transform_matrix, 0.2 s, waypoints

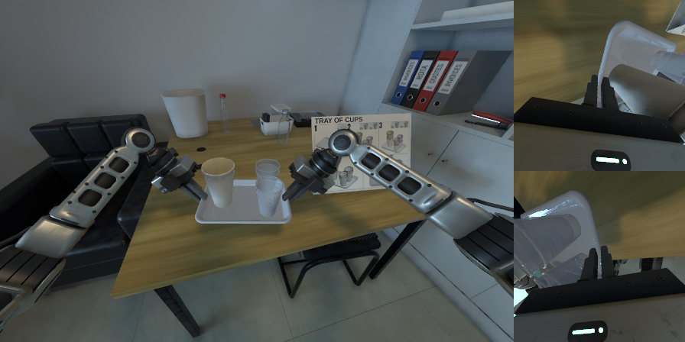R 495 -93 120, 0 55 -84, 0 -84 -55, 8. L 496 163 122, 0 -55 -84, 0 -84 55, 8. Base. Head 0 35. Camera 129 0 471, 82 0 -57, 0 -100 0
right matrix: 1.000 0.001 0.003 0.495 -0.001 -0.838 0.546 -0.093 0.004 -0.546 -0.838 0.120; gripper: 0.008
left matrix: 1.000 0.004 0.000 0.496 0.003 -0.838 -0.545 0.163 -0.002 0.545 -0.838 0.122; gripper: 0.008
base: 0.000 0.000 0.000
head: -0.001 0.611

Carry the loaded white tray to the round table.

right matrix: 1.000 -0.002 0.002 0.494 -0.003 -0.842 0.540 -0.094 0.001 -0.540 -0.842 0.119; gripper: 0.006
left matrix: 1.000 0.001 0.003 0.495 0.002 -0.841 -0.541 0.163 0.002 0.541 -0.841 0.122; gripper: 0.007
base: -0.002 0.000 -0.040
head: 0.001 0.611
